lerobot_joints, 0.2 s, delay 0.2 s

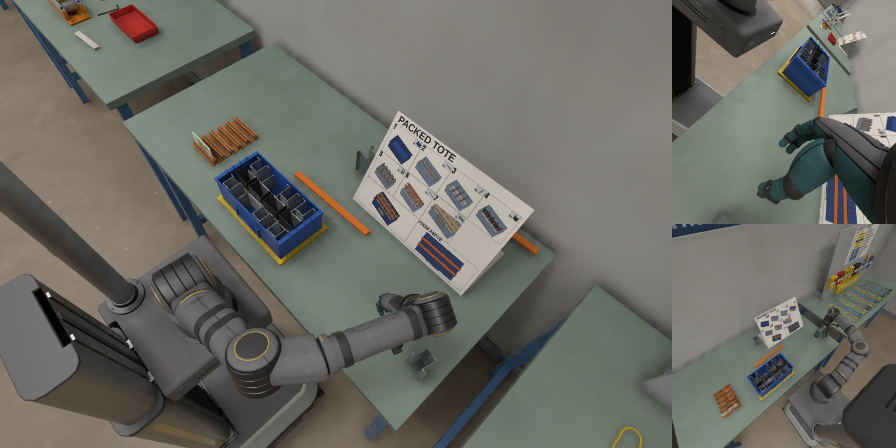R joints -86 -69 -99 76 -42 91 -100, 356 -316 133, -4 -18 -98, 19 96 -19, 52, tips 13 7 105, 18 72 106, 3 72 105. Torso joints 586. Base. Camera 61 -450 1031, 36 39 -85, 74 -67 0
{"j1.pos": -85.8, "j2.pos": -69.3, "j3.pos": -99.5, "j4.pos": 76.2, "j5.pos": -41.7, "j6.pos": 90.8, "j7.pos": -99.9, "grip.pos": 65, "thumb_x.pos": 12.6, "thumb_y.pos": 7.2, "thumb_z.pos": 104.8, "index_x.pos": 18.1, "index_y.pos": 71.8, "index_z.pos": 105.8, "middle_x.pos": 3.4, "middle_y.pos": 71.8, "middle_z.pos": 104.9, "t1.pos": 586.0, "forward.pos": 0.0, "left.pos": 0.0, "turn_left.pos": 0.0}

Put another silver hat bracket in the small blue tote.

{"j1.pos": -98.5, "j2.pos": -72.5, "j3.pos": -106.7, "j4.pos": 48.2, "j5.pos": -43.8, "j6.pos": 98.7, "j7.pos": -111.3, "grip.pos": 65, "thumb_x.pos": 12.7, "thumb_y.pos": 7.5, "thumb_z.pos": 104.8, "index_x.pos": 18.0, "index_y.pos": 71.4, "index_z.pos": 105.8, "middle_x.pos": 3.4, "middle_y.pos": 71.9, "middle_z.pos": 104.9, "t1.pos": 586.2, "forward.pos": 0.0, "left.pos": -0.2, "turn_left.pos": 0.0}
